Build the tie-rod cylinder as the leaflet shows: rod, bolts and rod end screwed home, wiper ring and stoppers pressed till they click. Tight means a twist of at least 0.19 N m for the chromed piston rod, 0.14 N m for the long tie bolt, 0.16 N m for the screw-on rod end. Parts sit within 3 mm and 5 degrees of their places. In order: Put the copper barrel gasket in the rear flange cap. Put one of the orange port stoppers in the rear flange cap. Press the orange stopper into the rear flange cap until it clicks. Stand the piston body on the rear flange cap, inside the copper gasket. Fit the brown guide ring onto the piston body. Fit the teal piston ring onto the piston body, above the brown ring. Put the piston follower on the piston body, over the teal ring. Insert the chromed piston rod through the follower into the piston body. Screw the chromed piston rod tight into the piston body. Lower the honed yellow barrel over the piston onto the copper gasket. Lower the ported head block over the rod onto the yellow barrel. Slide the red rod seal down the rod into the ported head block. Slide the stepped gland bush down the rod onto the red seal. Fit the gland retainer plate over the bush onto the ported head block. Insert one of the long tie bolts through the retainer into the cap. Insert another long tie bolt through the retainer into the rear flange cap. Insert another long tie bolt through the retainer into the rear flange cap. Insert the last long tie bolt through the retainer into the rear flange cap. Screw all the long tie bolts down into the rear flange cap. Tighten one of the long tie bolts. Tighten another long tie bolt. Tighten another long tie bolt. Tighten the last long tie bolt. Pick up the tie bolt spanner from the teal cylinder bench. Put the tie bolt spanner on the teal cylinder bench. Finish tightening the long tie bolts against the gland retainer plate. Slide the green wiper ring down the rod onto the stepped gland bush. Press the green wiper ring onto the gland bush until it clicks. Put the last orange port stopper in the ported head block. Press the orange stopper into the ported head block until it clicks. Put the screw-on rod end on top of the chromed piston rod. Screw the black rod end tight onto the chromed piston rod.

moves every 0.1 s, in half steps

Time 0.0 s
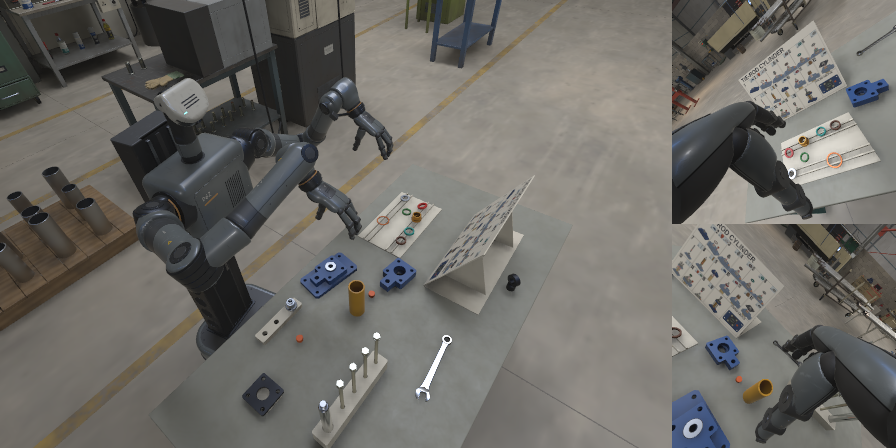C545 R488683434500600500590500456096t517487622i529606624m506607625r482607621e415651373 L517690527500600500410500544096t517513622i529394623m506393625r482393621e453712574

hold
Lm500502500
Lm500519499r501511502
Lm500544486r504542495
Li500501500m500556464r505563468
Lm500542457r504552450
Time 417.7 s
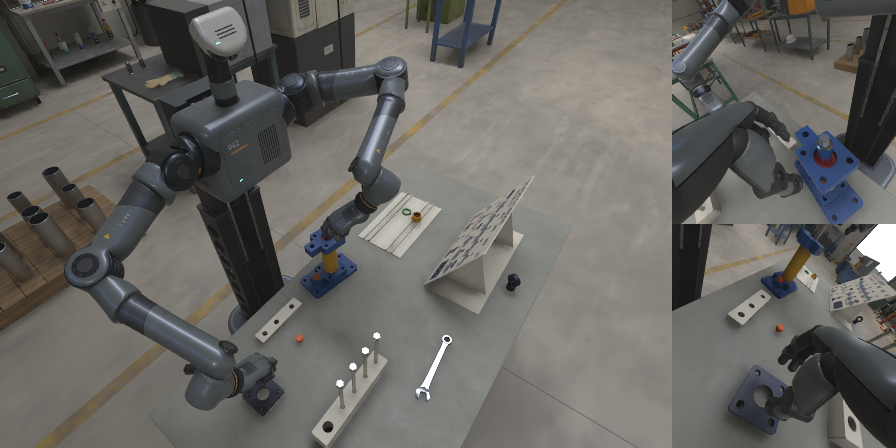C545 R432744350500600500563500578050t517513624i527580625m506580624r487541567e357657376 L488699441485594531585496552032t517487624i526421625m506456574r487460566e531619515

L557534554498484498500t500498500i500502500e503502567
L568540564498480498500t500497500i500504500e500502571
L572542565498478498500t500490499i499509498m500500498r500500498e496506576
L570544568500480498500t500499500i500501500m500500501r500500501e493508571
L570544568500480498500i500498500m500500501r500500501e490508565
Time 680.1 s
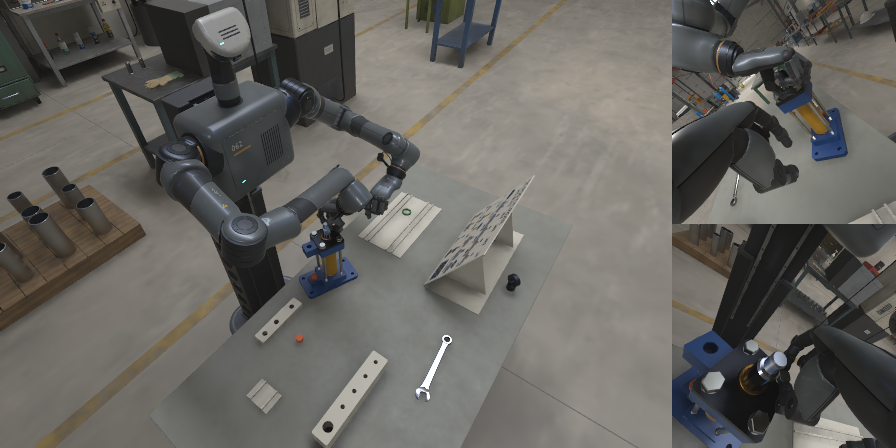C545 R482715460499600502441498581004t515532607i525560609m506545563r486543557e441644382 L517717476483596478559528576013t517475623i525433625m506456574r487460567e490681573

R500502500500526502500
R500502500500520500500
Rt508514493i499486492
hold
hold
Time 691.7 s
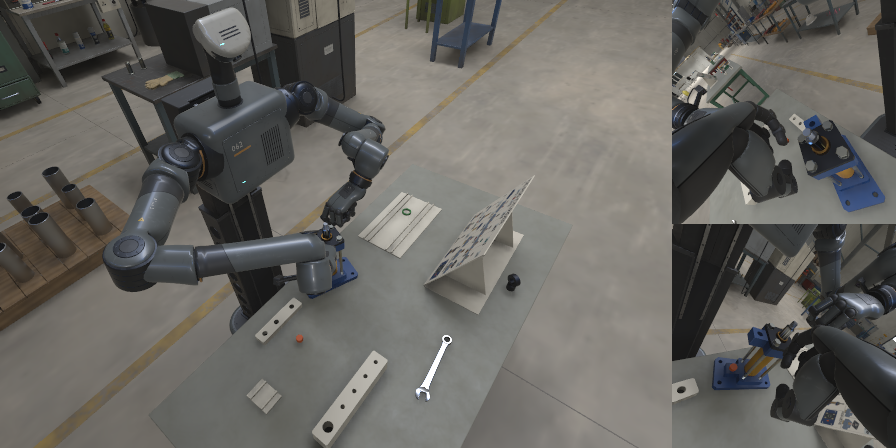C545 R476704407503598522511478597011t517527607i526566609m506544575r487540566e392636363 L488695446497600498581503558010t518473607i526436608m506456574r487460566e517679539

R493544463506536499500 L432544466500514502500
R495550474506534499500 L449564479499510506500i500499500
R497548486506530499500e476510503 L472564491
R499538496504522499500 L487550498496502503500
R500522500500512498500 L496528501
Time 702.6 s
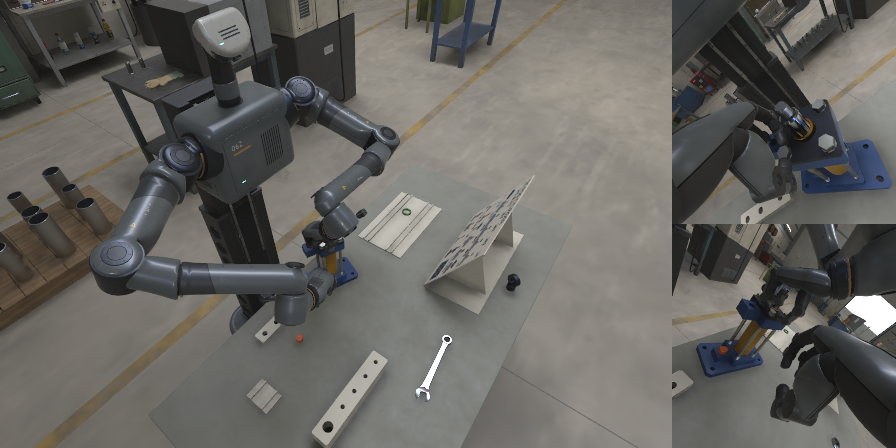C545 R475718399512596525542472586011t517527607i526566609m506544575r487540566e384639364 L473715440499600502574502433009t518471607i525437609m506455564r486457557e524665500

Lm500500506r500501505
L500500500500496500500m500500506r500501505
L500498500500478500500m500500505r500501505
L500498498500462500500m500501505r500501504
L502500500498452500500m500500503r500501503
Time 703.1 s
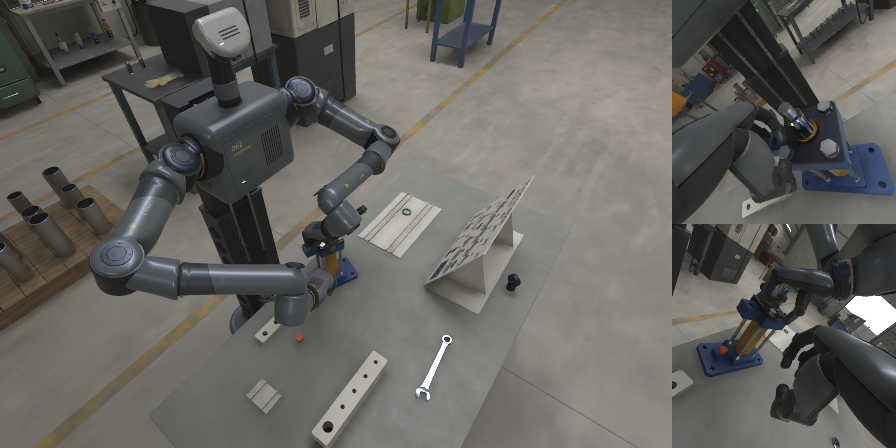C545 R475718399512596525543472586011t517527607i526566609m506544575r487540566e384639364 L473715439499600502581502442009t518471607i526436609m506456572r487459564e524666503

L502500500498446500500e512502549
L502500500500446500500
L502500500500454500500
L502504500500474502500
L500504500500492500500
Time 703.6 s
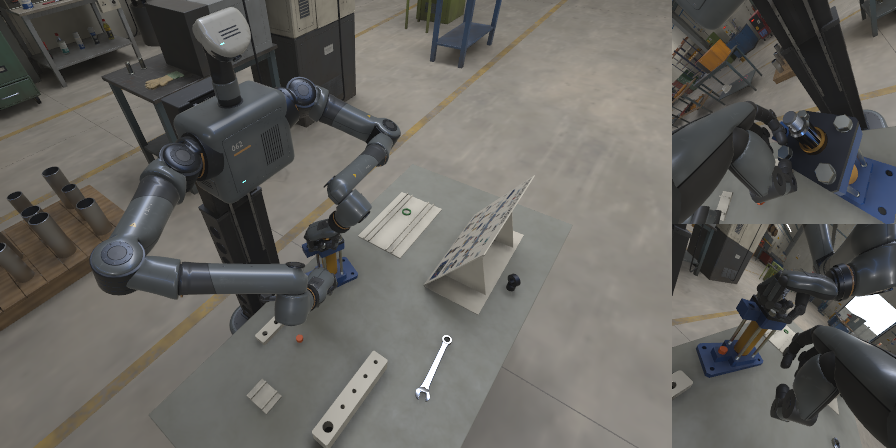C545 R475718399512596525542472586011t517527607i526566609m506544575r487540566e384639364 L474715439498600502599502483009t518472607i526436609m506456574r487460566e526667514

hold
L500500500498500500500
hold
hold
hold
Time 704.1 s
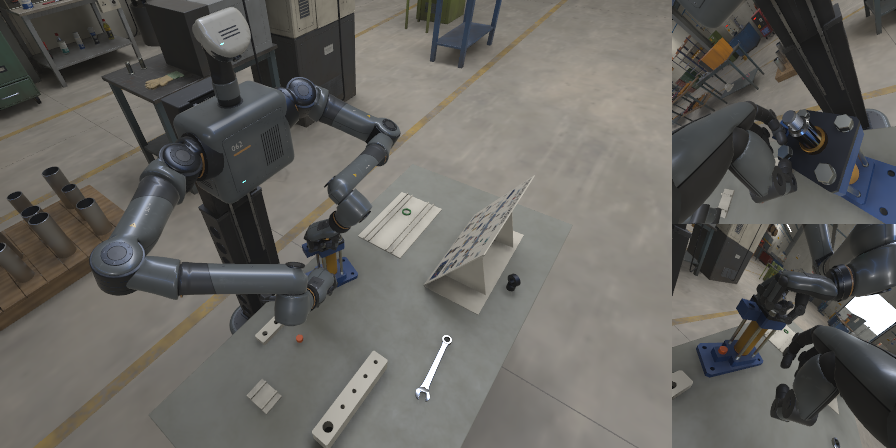C545 R475718399512596525542472586011t517527607i526566609m506544575r487540566e384639364 L474715439498600501599502485009t518472607i526436609m506456574r487460566e526667515

hold
Lt500497501i500504500
Lt500496501i500505500
L500502502
Li500505500
L500504500500504500500t500498500i500505500
L500504498500516500500i500501500
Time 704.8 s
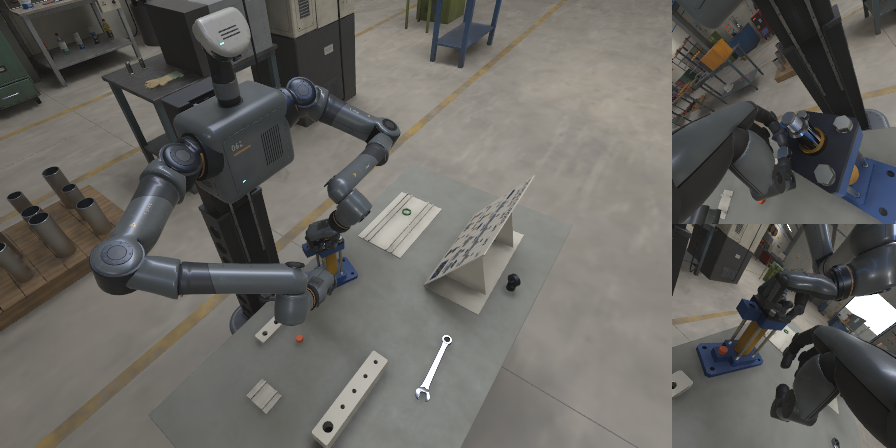C545 R475718399512596525542472586011t517527607i526566609m506544575r487540566e384639364 L474715439498600501599502484004t517469608i525440610m506456574r487460566e526667515

L500504498500524500500t500501500i500502499
L500504498500516500500t501494497i499508496m500500499r500500499
Lt502489495i499513493m500500497r500500497
Lt502485493i499516491
Lt502486494i499513493m500500497r500500497
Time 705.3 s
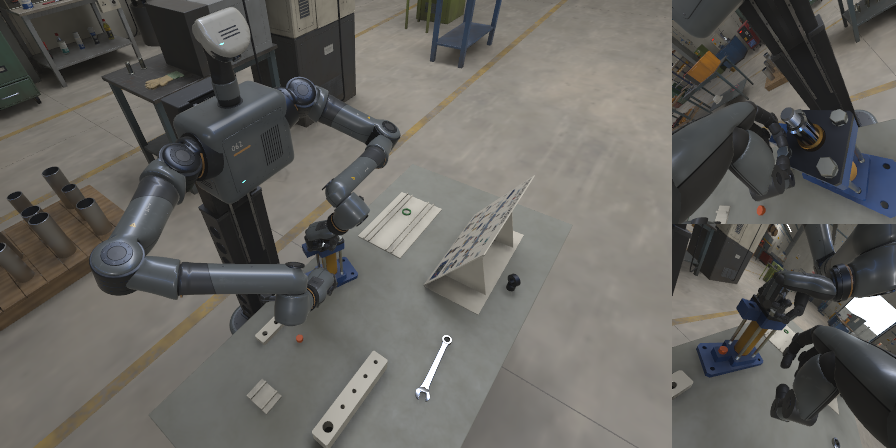C545 R475718399512596525542472586011t517527607i526566609m506544575r487540566e384639364 L474716439498600501596502473000t517467606i525444607m506456572r487460564e526667512

L502500500500504500500m500500497r500500497
L500502500500516500500m500500497r500500497
L500502500502524500500m500500497r500500497
L500502500500516500500i499513493m500500497r500500497
L500502500500506500500
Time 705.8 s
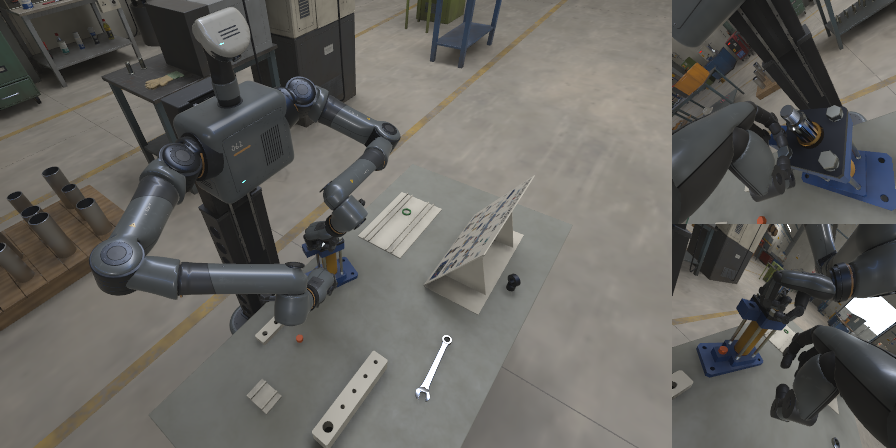C545 R475718399512596525542472586011t517527607i526566609m506544575r487540566e384639364 L473716439499600502593502462001t518467607i525443608m506456568r487460560e525666508

Lm500500497r500499498
hold
L500504500500506500500
L500502500500518500500m500499498r500499499
L500502500500524500500
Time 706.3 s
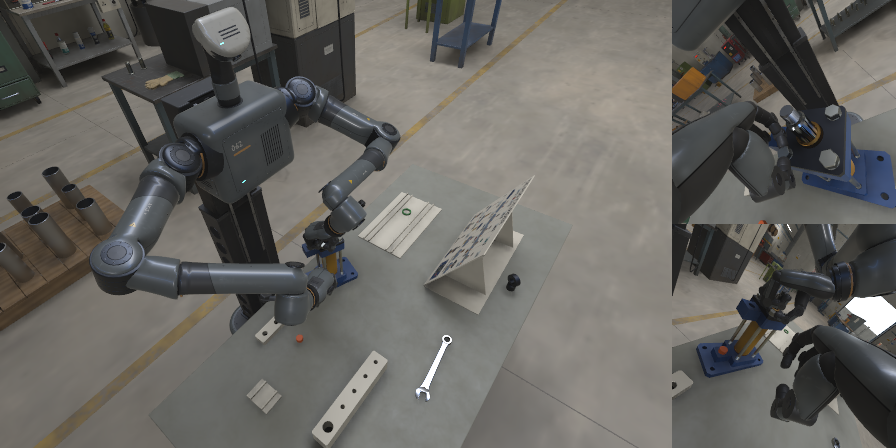C545 R475718400512596525542472586011t517527607i526566609m506544575r487540566e384639364 L473715439499600502590502457003t517468607i525443608m506456564r487459558e525666507

L500502500500516502500
hold
L502504500500502500500
hold
L502504500500504500500
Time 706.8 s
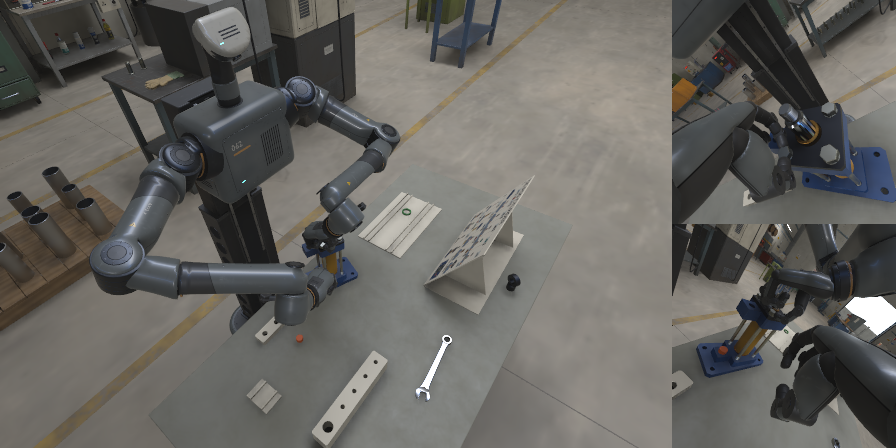C545 R475718400512596525542472586011t517527607i526566609m506544575r487540566e384639364 L473715439499600502587502450004t518469607i525443608m506455563r487458557e525666505

L502502502500516500500
L500502502500524500500
L500502502500518500500
hold
hold
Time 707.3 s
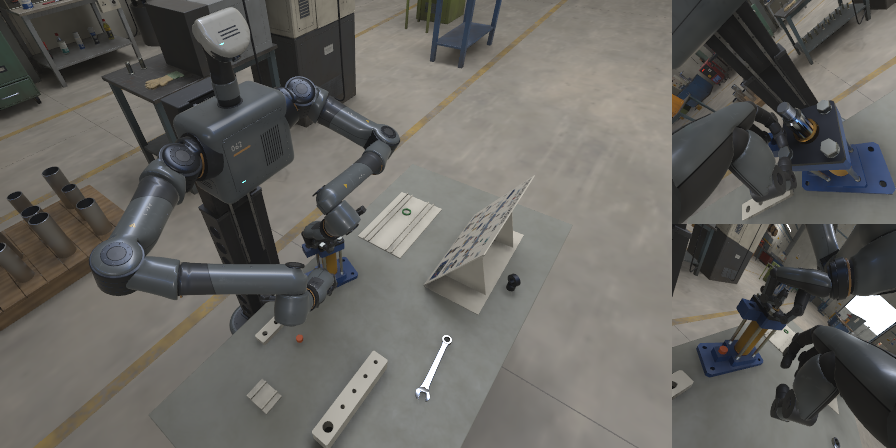C545 R475718399512596525542472586011t517527607i526566609m506544575r487540566e384639364 L473715440499600502580502440004t518469607i525443608m506455563r487458557e524666502

L502502502500514502500
L500502502500526502500
L500502500500520500500t501485493r500499499
hold
Lt501487495
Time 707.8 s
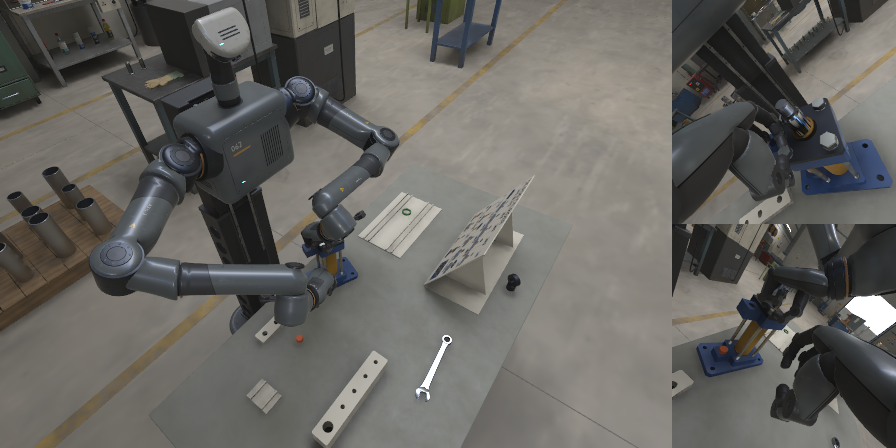C545 R475718399512596525542472586011t517527607i526566609m506544575r487540566e384639364 L473716439499600503573503431000t516465605i525445607m506455563r486457556e523665499

hold
Lt504490497i499512494
L513504504500500502500i499513492
L510504500t504495500i499514492
L509506496i499512492m500500501r500500501
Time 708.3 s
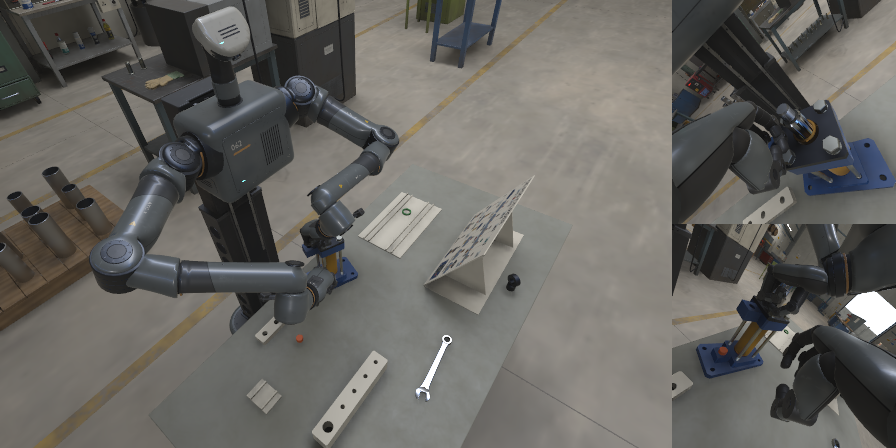C545 R475717400512596525542472586011t517527607i526566609m506544575r487540566e384639364 L472715440499600501572501431000t515451601i524449608m506455563r486457556e523665500

L509504494t502507504i500502496m500501504r500501504
L509500494t501517507i501490500m500500507r500501505
L509496494t501523507i501485501m500501509r500503507
L506490491t501523507i501487500m500500506r500502507
L499492494t501514504m500501505r500501505e504484489
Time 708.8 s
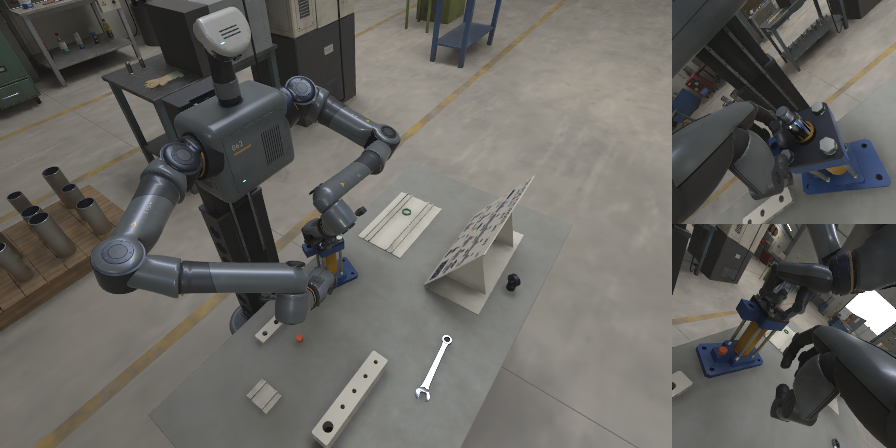C545 R475717400512596525542472586011t517527607i526566609m506544575r487540566e384639364 L473714440500600501572501431001t516464605i525439608m506456571r487460563e524664499

L498486498t501508502i500497500r500500503e509478492
Lt501502500e506486497
hold
hold
Lt500499500
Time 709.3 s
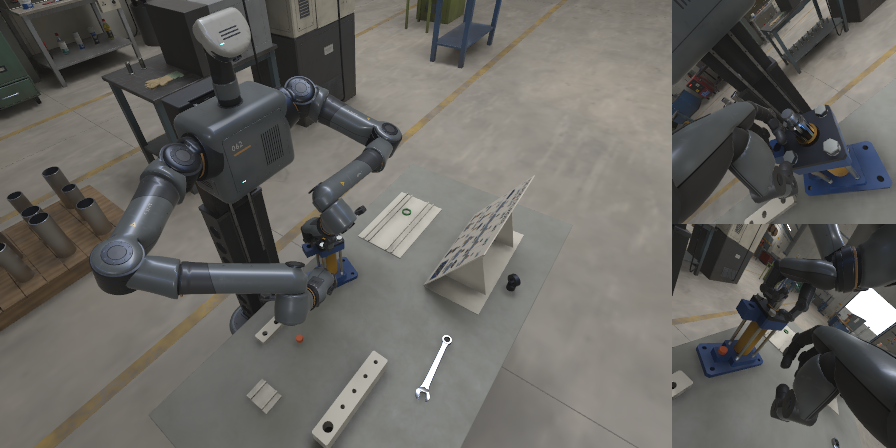C545 R475717400512596525542472586011t517527607i526566609m506544575r487540566e384639364 L473712440499600502572502431012t517474608i526434609m506457575r487460567e525661498

L494498501500504500500
L480494512502510502500
L471492528502518502500e504478489
L468496545502526502500e509470492
L475500552504528501500e508480498
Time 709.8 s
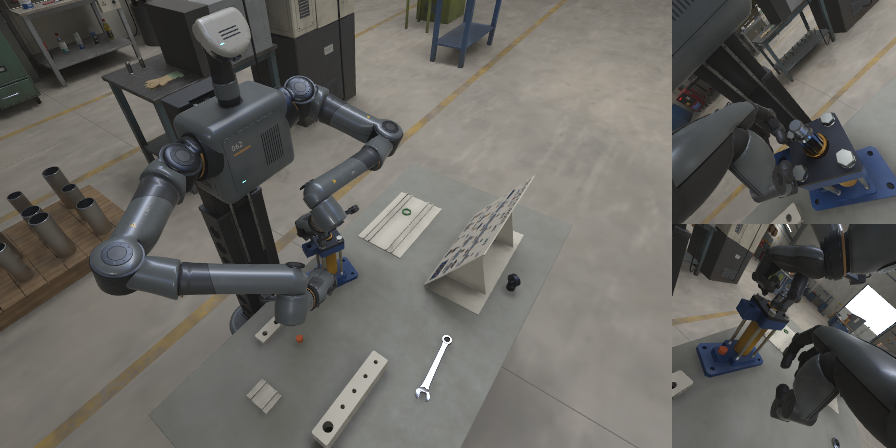C545 R475718399512596525542472586011t517527607i526566609m506544575r487540566e384639364 L468711445499600504562504422012t517473608i526434609m506457575r487460567e526658497

L489502547504524501500e508478500
L498502533502516502500e511474504
L501502516500508502500e504486501
hold
hold
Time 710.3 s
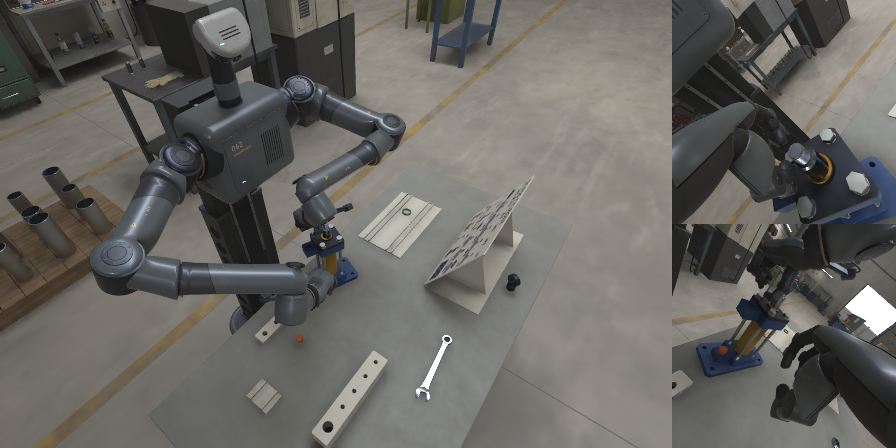C545 R475718399512596525542472586011t517527607i526566609m506544575r487540566e384639364 L466711453498600505552506414012t517473608i526434609m506457575r487460567e527654497

L500508500500500498500
L500518500498500498500
L502518500496500499500
L502514500496500499500
L500510500
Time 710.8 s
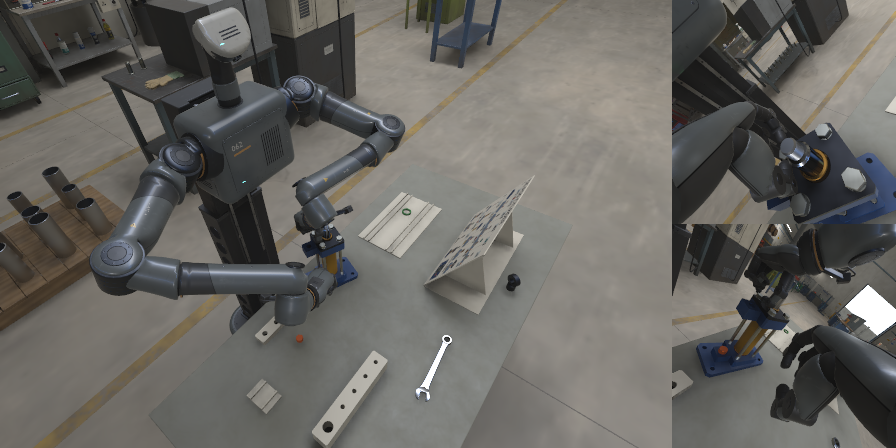C545 R475718399512596525542472586011t517527607i526566609m506544575r487540566e384639364 L467715453499600503552503414012t517473608i526434609m506457575r487460567e527655498

L498506500
hold
hold
hold
Lt500496500i500505500
hold
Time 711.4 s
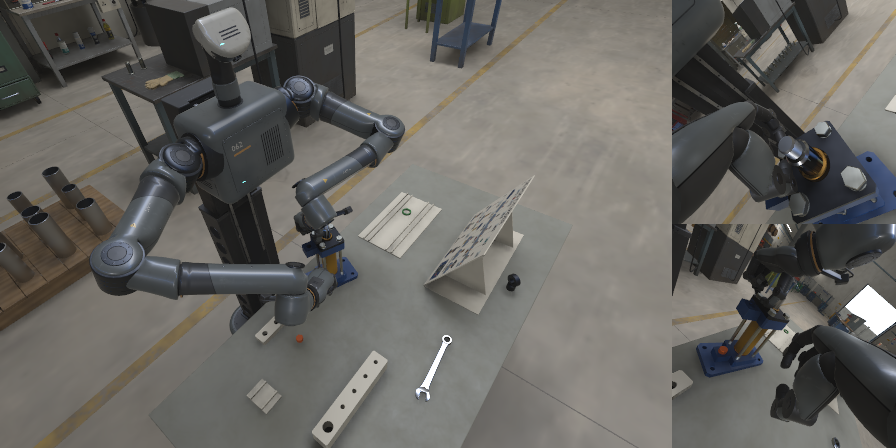C545 R475718399512596525542472586011t517527607i526566609m506544575r487540566e384639364 L467715453500600503552503414010t517473608i526435609m506457575r487460567e527655498

hold
L500502500t500498500i500505500
hold
Lt500498500i500505500
Li500500499
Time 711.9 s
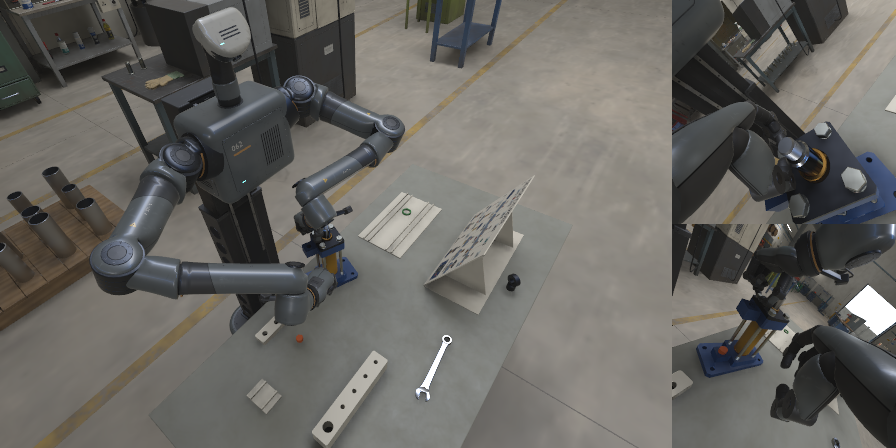C545 R475718400512596525542472586011t517527607i526566609m506544575r487540566e384639364 L467715453500600503552503414004t517469607i525440609m506457575r487460567e527655498

Lt500497500i500500499
L500504500498508500500t500501500i500502499
L500504500500520500500t501495498i499508497m500500498r500500498
L500502500500522500500t502489495i499513494m500500497r500500497
L500502500t502486494i499515492
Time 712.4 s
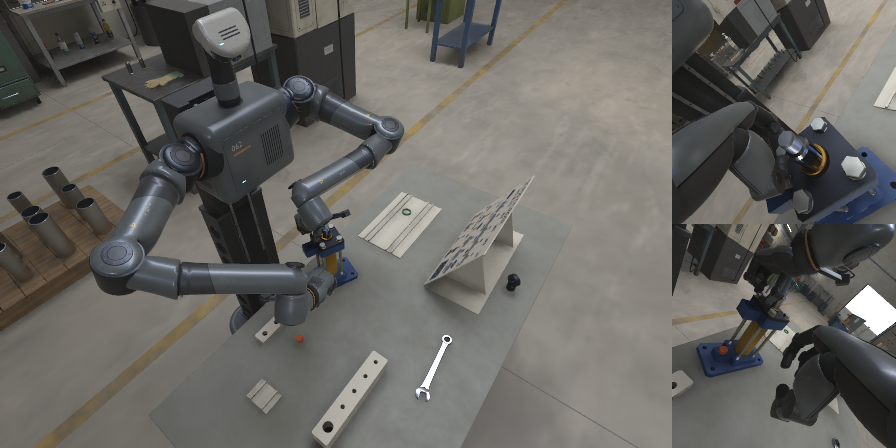C545 R475718399512596525542472586011t517527607i526566609m506544575r487540566e384639364 L467716453500600502542502409000t518466606i525443607m506457573r487460565e526655496

Lt502488495i499512494m500500497r500500497
Lm500500497r500500497
Lt502490497m500500497r500500497
Lt502489497i499512494m500500497r500500497
Lm500500497r500500497
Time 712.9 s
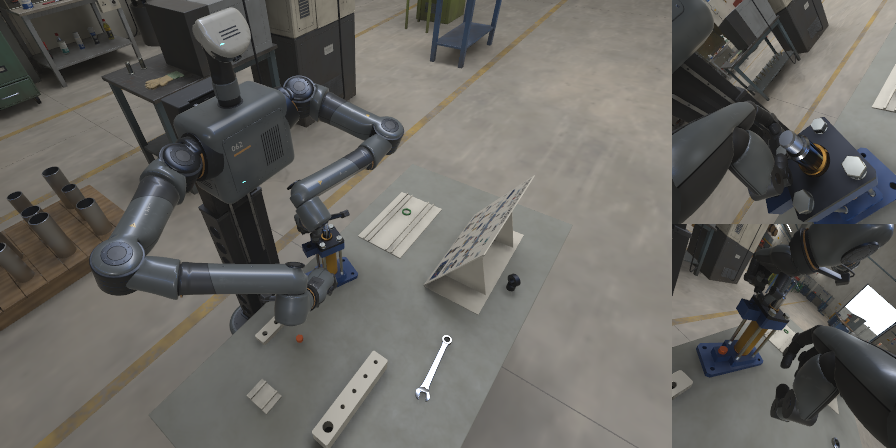C545 R475718399512596525542472586011t517527607i526566609m506544575r487540566e384639364 L467716453501600503541502409000t516464605i525445607m506456568r487460560e526655495

L500498500498506502500m500500497e501490496
L500498500498520502500i499513493m500500497r500499498e498474478
L498500500499532504500t504489496m500500497e497470472
L498500500499534504500m500499498r500499499e493478473
L498500500500528502500r500499499e493480477
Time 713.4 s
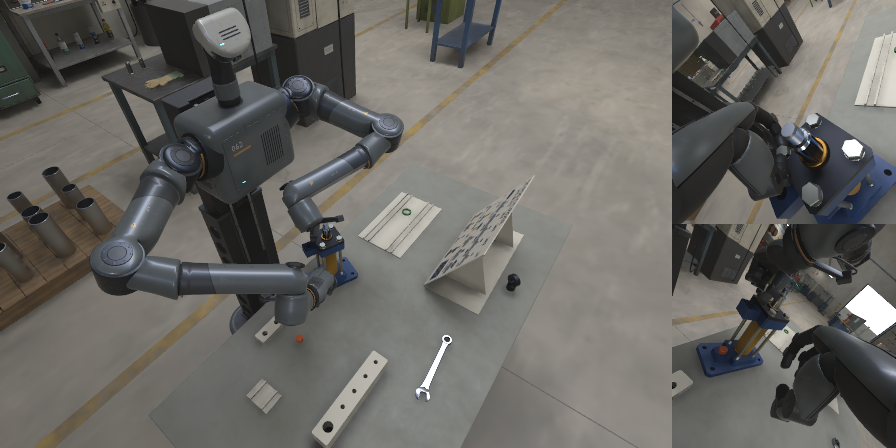C545 R475718399512596525542472586011t517527607i526566609m506544575r487540566e384639364 L467716453502600503520502402000t516464605i525445607m506456564r487459558e525650490

Lm500499499r500499499
L498500498499504504500r500499499
Lr500499499
hold
hold
hold
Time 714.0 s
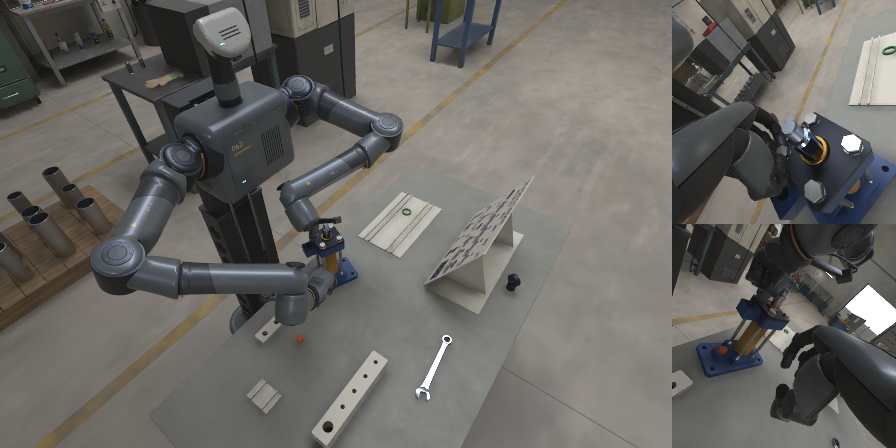C545 R475718399512596525542472586011t517527607i526566609m506544575r487540566e384639364 L467716453502600503516502401000t515464605i525445607m506455563r486457556e525648488

L498500498501502504500
L498500498501514504500e498482488
L498500500498528502500e493464475
L498500500498534502500
L498500500501534504500e490478478
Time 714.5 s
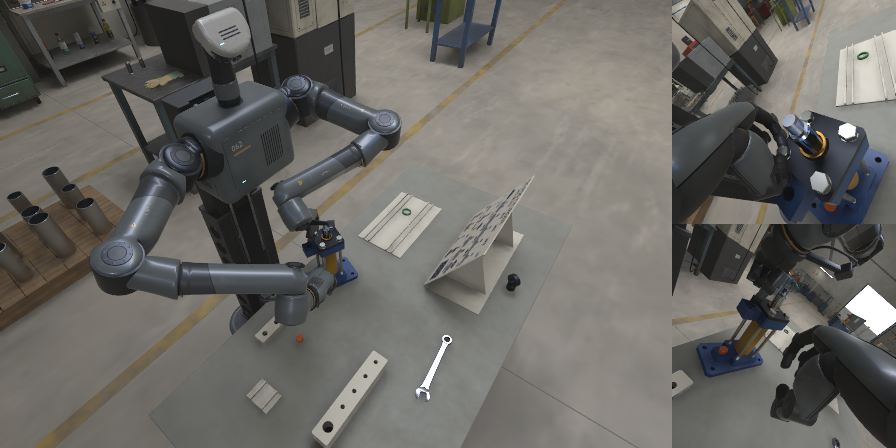C545 R475718399512596525542472586011t517527607i526566609m506544575r487540566e384639364 L467716454503600503499503400000t516464605i525445607m506455563r486457556e523643484

L500500500501522504500
hold
hold
hold
hold
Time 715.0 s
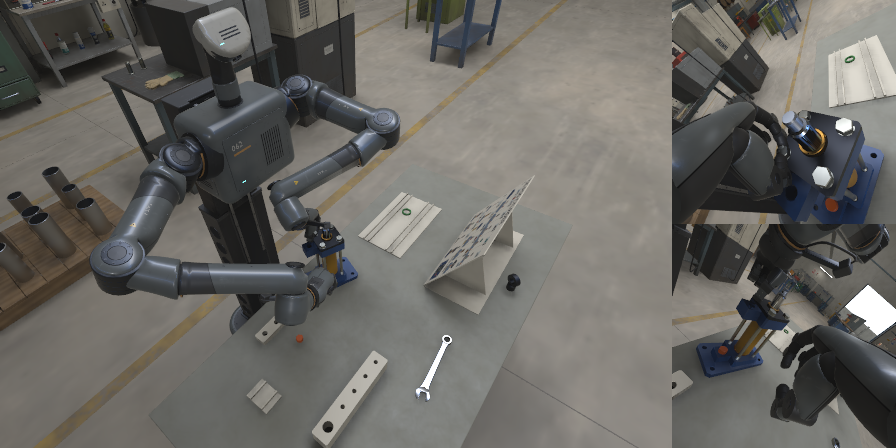C545 R475718399512596525542472586011t517527607i526566609m506544575r487540566e384639364 L467716454503600502490503401000t516464605i525445607m506455563r486457556e522641481

L498500500501514504500e496482491
L498500500501528504500e490466480
L500500500501534506500
L500500500501534506500
L500500500501522504500
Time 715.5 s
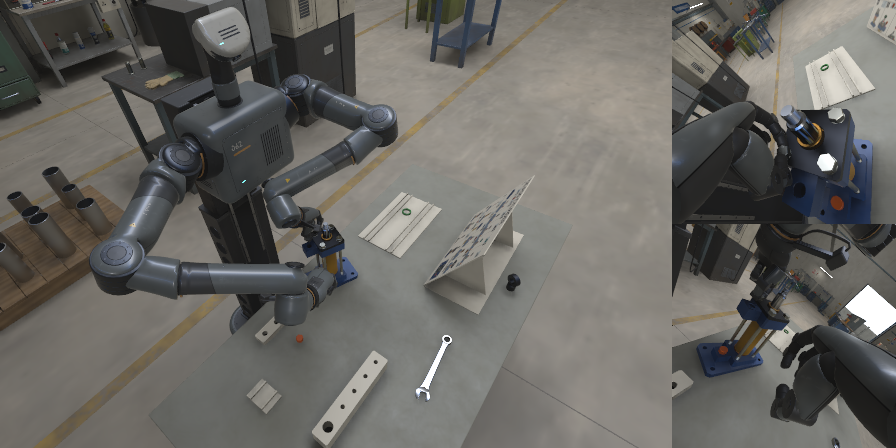C545 R475718399512596525542472586011t517527607i526566609m506544575r487540566e384639364 L467716454503600502466503406000t516464605i525445608m506455563r486457556e520636477

hold
hold
hold
hold
hold
L500500500501512504500e497476493
